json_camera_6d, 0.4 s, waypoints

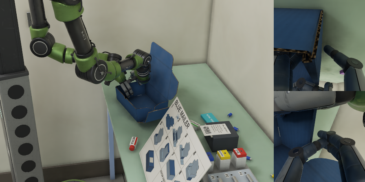R -6 -63 2091, -28 13 95, -50 -87 -3, 0, tips 0 10 138, 12 5 146, -12 5 146. L -46 6 2087, 40 75 52, -35 -39 85, 24, tips 0 18 146, 12 -25 148, -12 -22 147. Base. Camera 1043, 0 -87 -48
{"right": {"position": [-0.006, -0.063, 2.091], "rotation": [-0.823, 0.480, -0.305, -0.496, -0.868, -0.028], "gripper": 0.000, "thumb": [0.000, 0.010, 0.138], "index": [0.012, 0.005, 0.146], "middle": [-0.012, 0.005, 0.146]}, "left": {"position": [-0.046, 0.006, 2.087], "rotation": [-0.844, 0.526, -0.106, -0.352, -0.394, 0.849], "gripper": 0.024, "thumb": [0.000, 0.018, 0.146], "index": [0.012, -0.025, 0.148], "middle": [-0.012, -0.022, 0.147]}, "base": [0.000, 0.000, 0.000]}

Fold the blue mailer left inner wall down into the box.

{"right": {"position": [-0.012, -0.059, 2.090], "rotation": [-0.830, 0.460, -0.317, -0.475, -0.879, -0.032], "gripper": 0.000, "thumb": [0.000, 0.002, 0.142], "index": [0.012, -0.004, 0.143], "middle": [-0.012, -0.005, 0.142]}, "left": {"position": [-0.047, 0.006, 2.094], "rotation": [-0.845, 0.524, -0.108, -0.353, -0.395, 0.848], "gripper": 0.005, "thumb": [0.000, 0.009, 0.146], "index": [0.012, -0.025, 0.147], "middle": [-0.012, -0.022, 0.147]}, "base": [0.000, 0.000, 0.001]}
